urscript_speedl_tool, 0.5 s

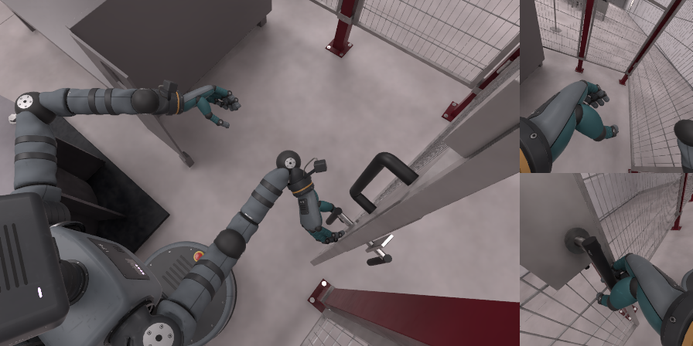R 172 802 138, 80 54 -25, -29 -2 -96, 24, tips 15 24 124, 20 60 124, 4 66 125, -12 67 122, -28 71 109. L -118 721 441, 74 57 -35, -37 -9 -92, 52, tips 15 -13 124, 21 -80 125, 4 -80 126, -12 -81 122, -28 -83 110. Camera 1576, -5 94 35, 100 5 0

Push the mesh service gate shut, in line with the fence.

speedl(in_tool([0.091, 0.092, 0.149, 0.13, 0.00, -0.09]), a=5) # right
rq_move(233) # right
set_thumb([0.001, 0.013, 0.000]) # right
set_index([0.000, -0.018, -0.001]) # right
set_middle([0.000, -0.016, 0.000]) # right
set_ring([0.000, -0.016, 0.000]) # right
set_little([0.000, -0.017, 0.000]) # right
speedl(in_tool([0.003, 0.001, 0.004, 0.00, 0.00, 0.00]), a=5) # left
rq_move(118) # left
set_thumb([0.000, 0.000, 0.000]) # left
set_index([0.000, 0.000, 0.000]) # left
set_middle([0.000, 0.000, 0.000]) # left
set_ring([0.000, 0.000, 0.000]) # left
set_little([0.000, 0.000, 0.000]) # left
